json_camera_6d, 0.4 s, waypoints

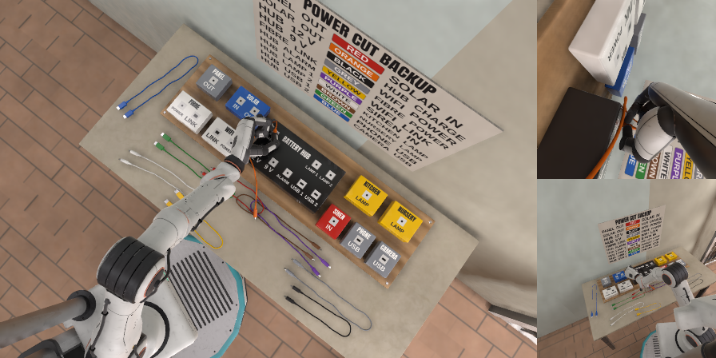R 28 -157 1223, 87 -22 44, -30 -95 11, 0, tips 21 54 153, 26 79 157, 10 64 89, -14 60 80, -31 60 72. Base. Camera 1277, 0 -15 -99
{"arm": {"position": [0.028, -0.157, 1.223], "rotation": [-0.393, 0.229, 0.891, -0.301, -0.947, 0.111], "gripper": 0.000, "thumb": [0.021, 0.054, 0.153], "index": [0.026, 0.079, 0.157], "middle": [0.010, 0.064, 0.089], "ring": [-0.014, 0.060, 0.080], "little": [-0.031, 0.060, 0.072]}, "base": [0.000, 0.000, 0.000]}

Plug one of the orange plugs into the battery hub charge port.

{"arm": {"position": [0.028, -0.152, 1.235], "rotation": [-0.398, 0.237, 0.886, -0.299, -0.947, 0.119], "gripper": 0.000, "thumb": [0.027, 0.069, 0.146], "index": [0.029, 0.063, 0.148], "middle": [0.010, 0.063, 0.089], "ring": [-0.014, 0.061, 0.079], "little": [-0.030, 0.059, 0.072]}, "base": [0.000, 0.000, 0.000]}
